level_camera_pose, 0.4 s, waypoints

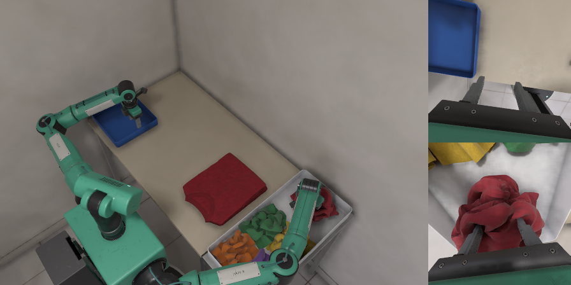R 445 1446 784, 26 94 22, -65 0 76, 70. L -390 1300 1144, 0 100 0, 64 1 -77, 60. Base. Camera 1543, 0 79 61, 100 0 0
R611862446526594522435500576070 L403825536500600500564501423060 B500500500

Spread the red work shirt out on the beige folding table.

R611862446527594522436500576051 L403825536499600500564501423060
